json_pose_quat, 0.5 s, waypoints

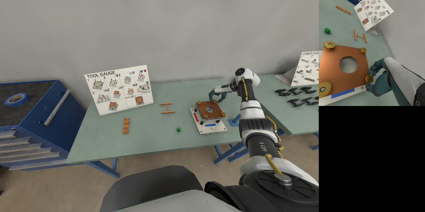R 506 -516 964, 0 0 -100, 68 73 -1, 28, tips 15 25 124, 24 68 126, 6 68 125, -10 40 66, -21 39 59. Base. Head -12 48. Camera 74 -23 1502, 65 -14 -75, -21 -98 0
{"arm": {"position": [0.506, -0.516, 0.964], "rotation": [0.001, -0.367, -0.930, 0.003], "gripper": 0.028, "thumb": [0.015, 0.025, 0.124], "index": [0.024, 0.068, 0.126], "middle": [0.006, 0.068, 0.125], "ring": [-0.010, 0.040, 0.066], "little": [-0.021, 0.039, 0.059]}, "base": [0.000, 0.000, 0.000], "head": [-0.210, 0.838]}

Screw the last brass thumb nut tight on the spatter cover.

{"arm": {"position": [0.506, -0.515, 0.965], "rotation": [0.002, -0.303, -0.953, 0.003]}}
